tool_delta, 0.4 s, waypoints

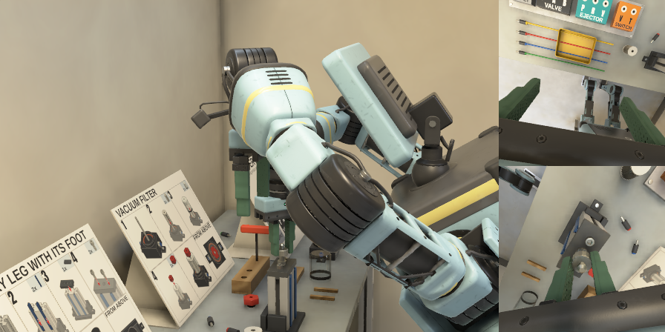R 62 500 1470, -1 100 0, -88 0 -48, 25. L 2 294 1117, 0 100 1, 27 -1 96, 110. Base. Camera 679, 0 21 98, 100 2 0

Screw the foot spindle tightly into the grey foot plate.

R498500500499500567515 L500501500 B500500500
